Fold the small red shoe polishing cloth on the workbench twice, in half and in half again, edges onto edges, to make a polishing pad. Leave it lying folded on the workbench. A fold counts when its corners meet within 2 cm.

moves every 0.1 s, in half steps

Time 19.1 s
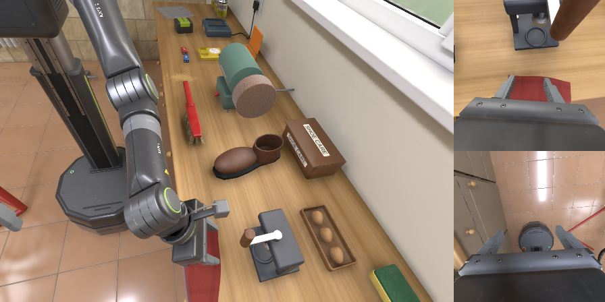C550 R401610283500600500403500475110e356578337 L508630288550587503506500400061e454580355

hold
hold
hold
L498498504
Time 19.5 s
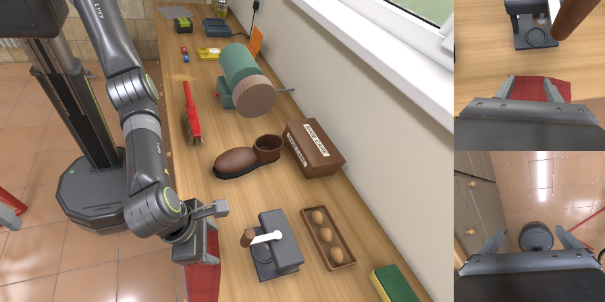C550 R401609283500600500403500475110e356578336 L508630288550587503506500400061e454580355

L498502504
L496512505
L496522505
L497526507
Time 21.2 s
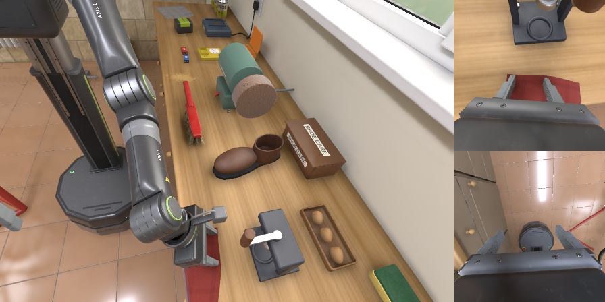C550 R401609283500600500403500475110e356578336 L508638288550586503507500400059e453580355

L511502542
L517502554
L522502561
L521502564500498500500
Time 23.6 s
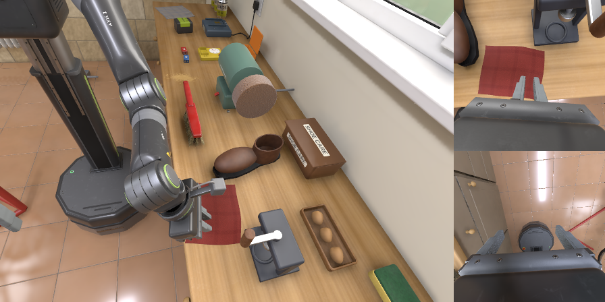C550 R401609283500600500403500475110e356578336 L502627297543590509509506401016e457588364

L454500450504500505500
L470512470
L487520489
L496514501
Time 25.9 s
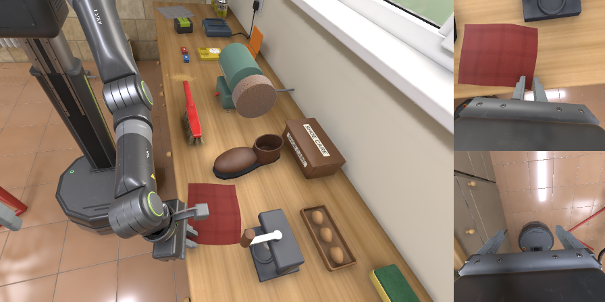C550 R401609283500600500403500475110e356578336 L495638292541591509507507400016e450586358

hold
hold
hold
L499496508496500501500
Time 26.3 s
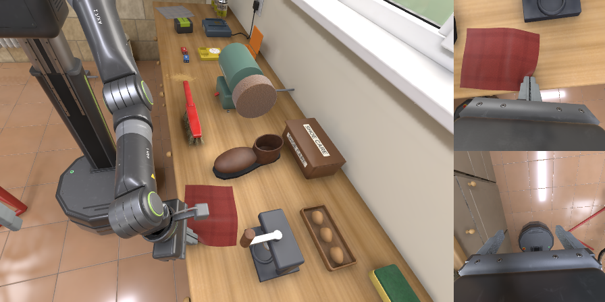C550 R401609283500600500403500475110e356578336 L495638292542591509507507400001e450586358

L503482515490500500500
L513472528484500499500
L519468543482500499500
L523472555479500498500
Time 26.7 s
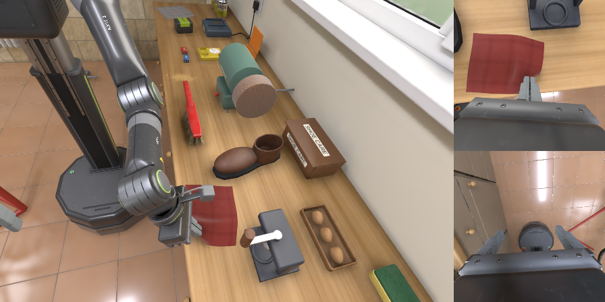C550 R401609283500600500403500475110e356578336 L498634298542591500506497400001e455593369

L522474558479500498500
L518482556477500499500
L515488551472500498500
L509492550466500497500
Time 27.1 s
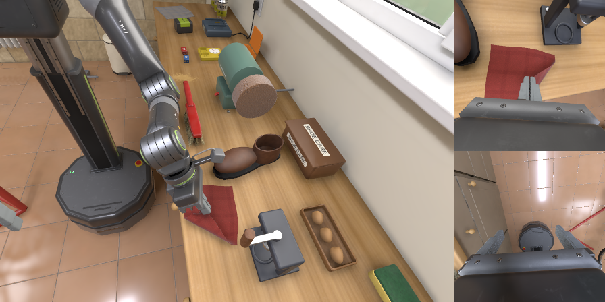C550 R401609283500600500403500475110e356578336 L503630310543588482506478403001e463600389

L506494552466500497500
L498496551466500497500
L486498545464500499500
L474502539467500499500
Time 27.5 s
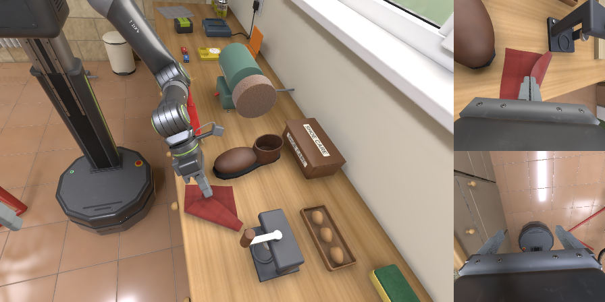C550 R401609283500600500403500475110e356578336 L502629320545580460505453412001e467604413

L469504535470500500500
L467504529474500499500
L469504522482500499500
L478504514490500500500
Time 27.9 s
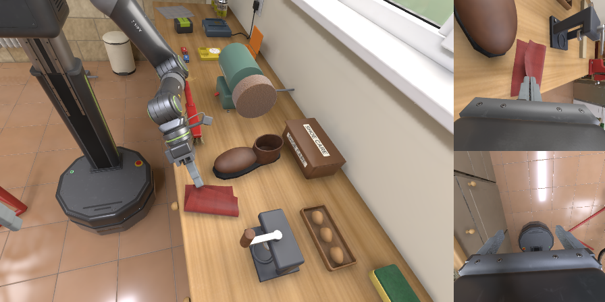C550 R401609283500600500403500475110e356578336 L496630326545571446505437422001e462606428

L490500507
L497498502499500498500
hold
hold
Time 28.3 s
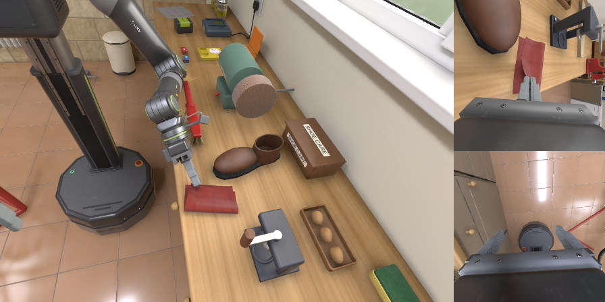C550 R401609283500600500403500475110e356578336 L495631327546569444505436424001e461607429

L489504513
L481512521
L485518516
L493520507
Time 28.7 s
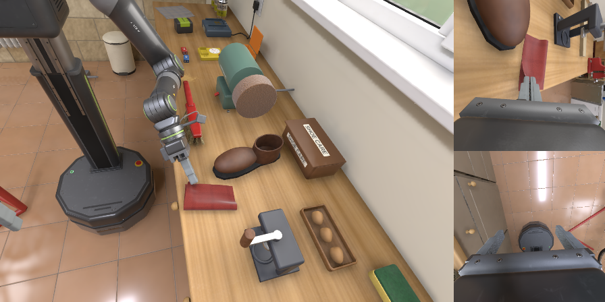C550 R401609283500600500403500475110e356578336 L492633330546569444505436424001e458608432

L497514502
hold
hold
hold
hold
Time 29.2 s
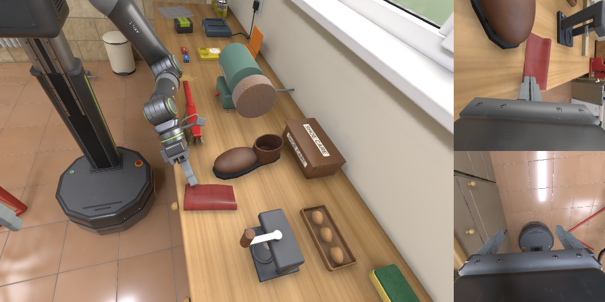C550 R401609283500600500403500475110e356578336 L492635330546570444505436424001e457609432

hold
L500498500
hold
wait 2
L497498500500498500514
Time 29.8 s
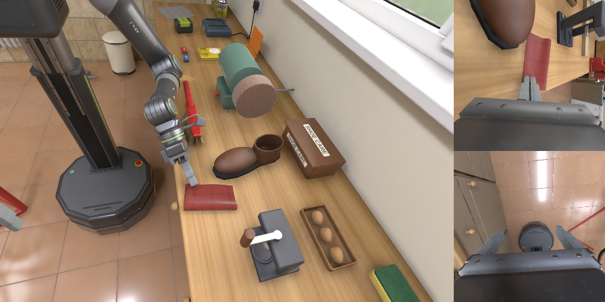C550 R401609283500600500403500475110e356578336 L492635330546570445505436424001e457609432

hold
L497498502
hold
hold
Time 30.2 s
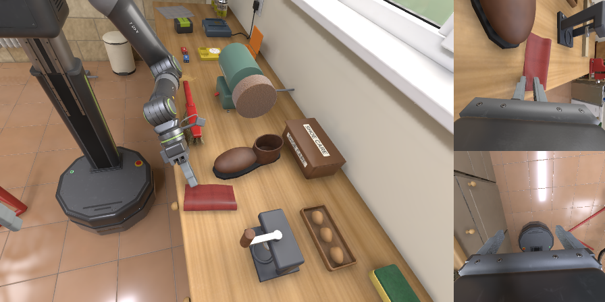C550 R401609283500600500403500475110e356578336 L492635330546570445506436424015e457609432

L498496501
hold
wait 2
L489484513
L482468520502504499500
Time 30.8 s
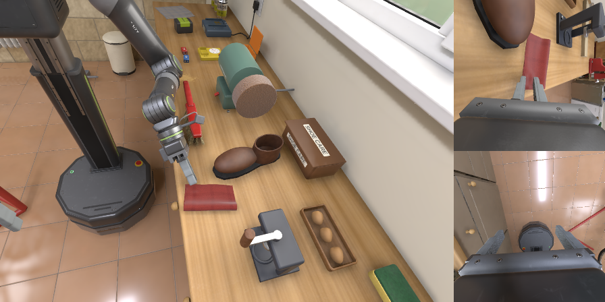C550 R401609283500600500403500475110e356578336 L491633331546570445505436423015e457609433

L489462515506520495500
L504466505514536495500
L520478490520546493500
L529492479521552492503
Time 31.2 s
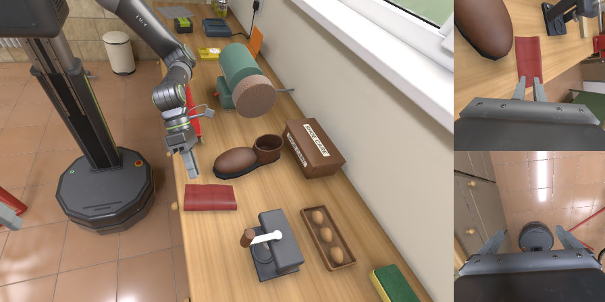C550 R401609284500600500403500475110e356578336 L494628331533574442480446419015e469601435

L533496474523556494500
L531494475524556492500
L532494476523556491500
L532496479523556494500
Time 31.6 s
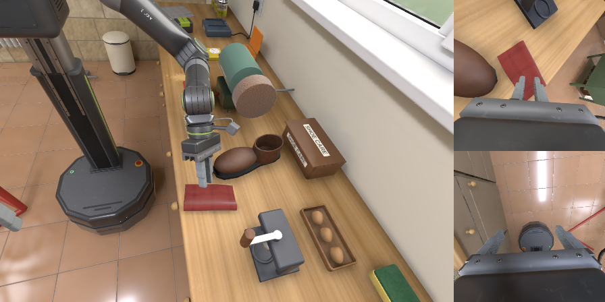C550 R401609283500600500403500475110e356578336 L501628325513583446444462427018e480591428

L533496481523556494500
L534494478523556491500
L535494480523556491500
L533496481524556492500
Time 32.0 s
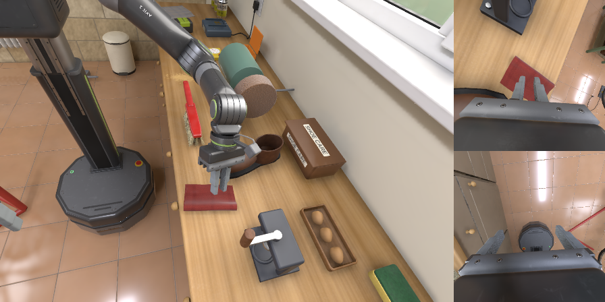C550 R401609283500600500403500475110e356578336 L510627320497591460416476452018e485586413

L536496481523556491500
L536496481523556491500
L531500485521550492500
L525506487517542493500
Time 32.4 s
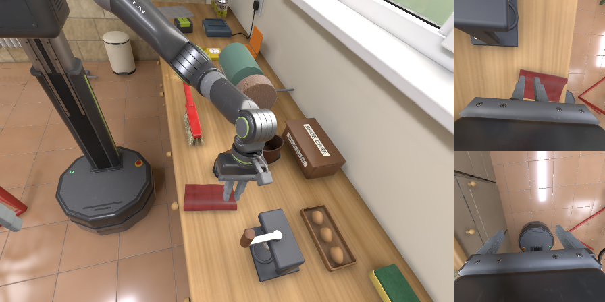C550 R401609283500600500403500475110e356578336 L518627316489597478402486486018e484580393

L515516494511526495500
L506522501505512496500
L500516503
hold
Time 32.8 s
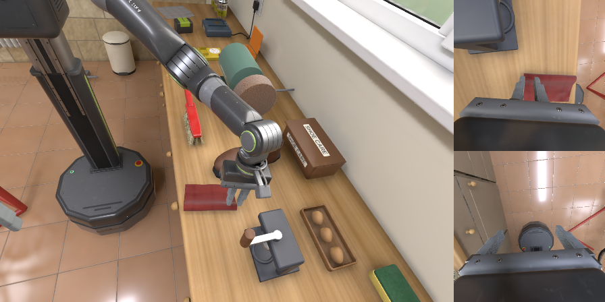C550 R401609283500600500403500475110e356578336 L519631315489598482401488494018e482578385

hold
hold
L498508501
L500518503
L501522502500502500500
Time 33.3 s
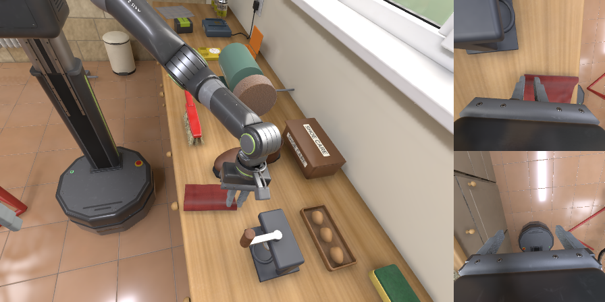C550 R401609283500600500403500475110e356578336 L520634315489598482401488494018e482579385

L501522502
L500518500499502498500
L500514500
L498506501
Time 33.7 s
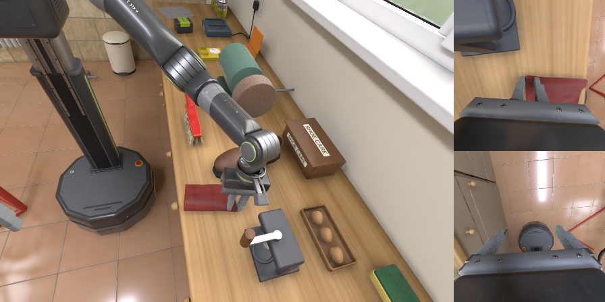C550 R401609283500600500403500475110e356578336 L521638315489598482401488496018e481578382

L497502502500500500482
hold
hold
hold
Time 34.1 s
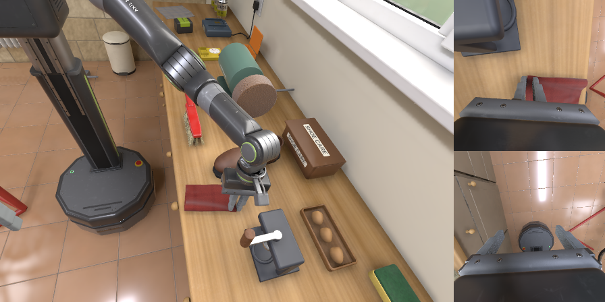C550 R401609283500600500403500475110e356578336 L521638315489598482401488496006e481578382

L494502502
hold
L495500504499500498500
L491488504500500493500
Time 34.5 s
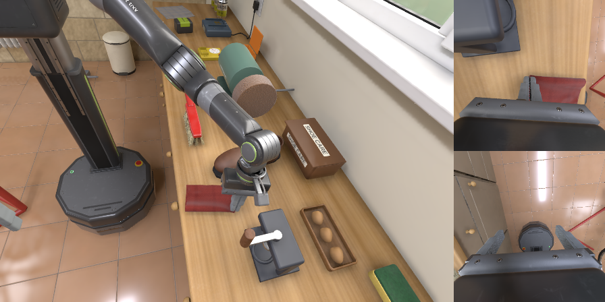C550 R401609283500600500403500475110e356578336 L521638314490598482401489496002e481578382

L486474508502500486500
L477458509502500479500
L467448512500500473500
L456452515500500470500
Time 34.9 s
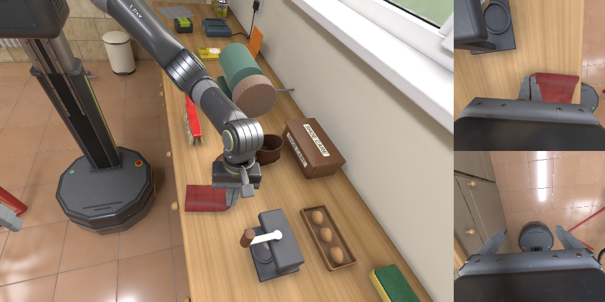C550 R401609283500600500403500475110e356578336 L517631316505598483400504496002e480584391

L451460514500500470500
L449472508502500469500
L451484504503500466500
L453492500501500464500
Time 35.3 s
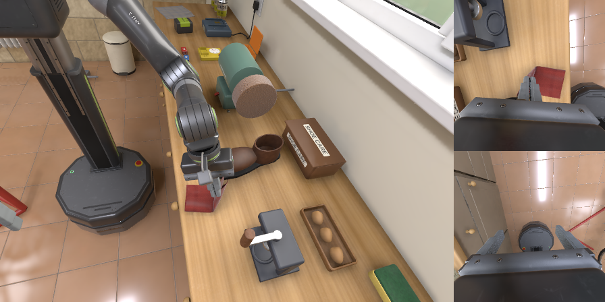C550 R401609283500600500403500475110e356578336 L506624317529594484404528496002e474594395

L454494499501500464500
L459500498503500463500
L462506495502500462500
L465510493500500463500
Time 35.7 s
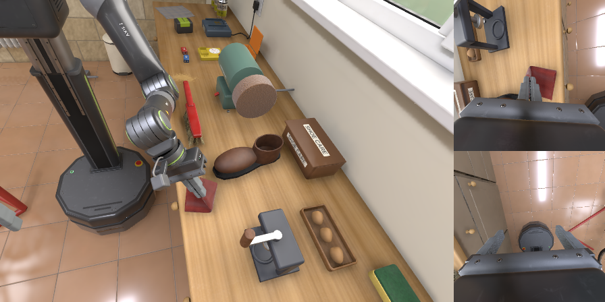C550 R401609283500600500403500475110e356578336 L497625316553583485415553497002e457605393

L466514490500500463500
L470516492501498467500
L474518494502498472500
L481514494501500477500
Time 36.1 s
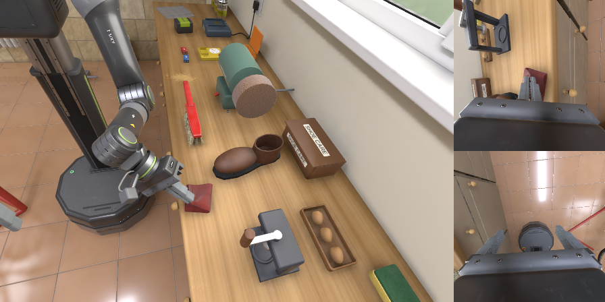C550 R401609283500600500403500475110e356578336 L491629314572568486431572497002e439613391

L488508497501502484500
L493504500500500493500
hold
hold
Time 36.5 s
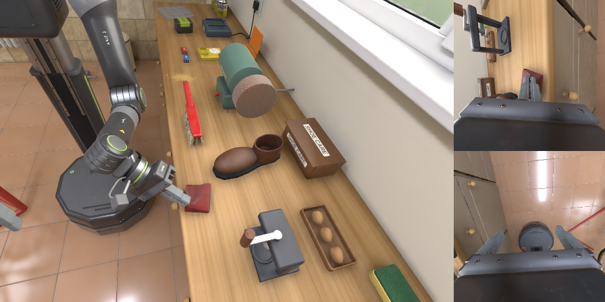C550 R401609283500600500403500475110e356578336 L489630313576563486436577497002e434614391

hold
L490506500
L483514500
L487518502
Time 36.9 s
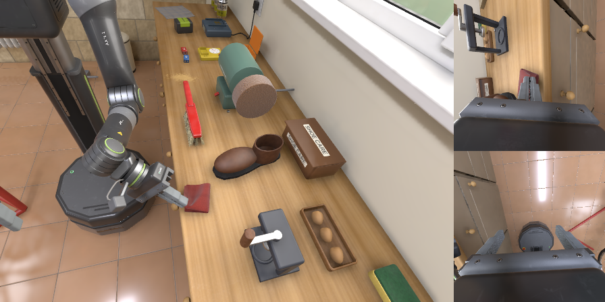C550 R401609283500600500403500475110e356578336 L488633313576563486436576497002e433614391

L496516501
L498510501
hold
hold
hold
